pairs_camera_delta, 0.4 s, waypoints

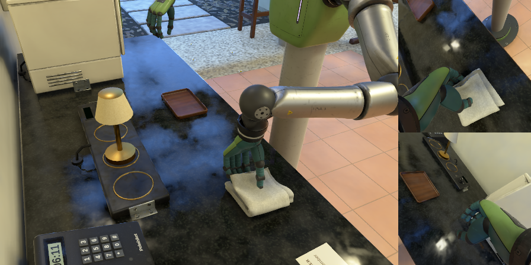R -129 -373 1244, -1 81 59, -64 45 -62, 31, tips 15 24 124, 21 69 125, 4 70 125, -12 69 121, -28 72 109. L 133 117 806, 22 96 15, 40 5 -92, 32, tips 15 -23 124, 21 -70 125, 4 -71 125, -12 -68 122, -28 -71 109. Camera 600, 1 -81 -59

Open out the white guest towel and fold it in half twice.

R: grip=+1 thumb thumb_x=+0 thumb_y=+0 thumb_z=+0 index index_x=+0 index_y=+0 index_z=+0 middle middle_x=+0 middle_y=+0 middle_z=+0 little little_x=+0 little_y=+0 little_z=+0 | L: position x=-8 y=-14 z=+9 grip=-2 thumb thumb_x=+0 thumb_y=+0 thumb_z=+0 index index_x=+0 index_y=+1 index_z=+0 middle middle_x=+0 middle_y=+0 middle_z=+0 ring ring_x=+0 ring_y=-2 ring_z=+0 little little_x=+0 little_y=-1 little_z=+0
